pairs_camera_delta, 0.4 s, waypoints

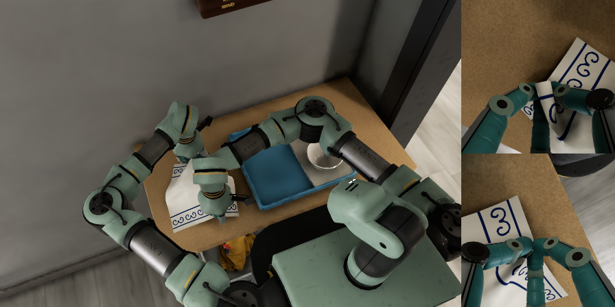R -33 174 1041, 6 57 82, -64 65 -41, 0, tips 0 -15 144, 4 -2 145, -4 -1 145. L -124 12 1142, 0 42 91, 98 20 -9, 2, tips 0 17 146, 5 2 148, -4 2 148. Base. Camera 1006, -5 -54 -84

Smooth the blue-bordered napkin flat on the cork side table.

R: position x=+2 y=+10 z=+6 grip=+37 thumb thumb_x=+0 thumb_y=+23 thumb_z=-15 index index_x=-36 index_y=-16 index_z=-35 middle middle_x=+35 middle_y=-17 middle_z=-34 | L: position x=-2 y=-8 z=-8 grip=+13 thumb thumb_x=+0 thumb_y=-13 thumb_z=-6 index index_x=-24 index_y=+9 index_z=-16 middle middle_x=+22 middle_y=+9 middle_z=-15 | base forward=+0 left=+0 turn_left=+0.0
